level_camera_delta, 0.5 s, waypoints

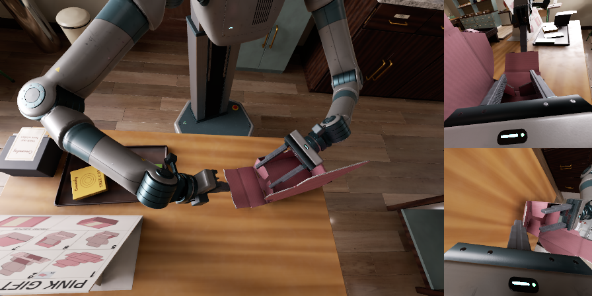R 84 620 165, 68 70 21, 67 -71 21, 0. L 207 605 203, -77 42 -47, -50 4 86, 66. Base. Camera 1482, 10 90 44, 99 -11 0

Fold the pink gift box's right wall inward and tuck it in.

R520502506503500489500 L501508501501500499501 B500500500
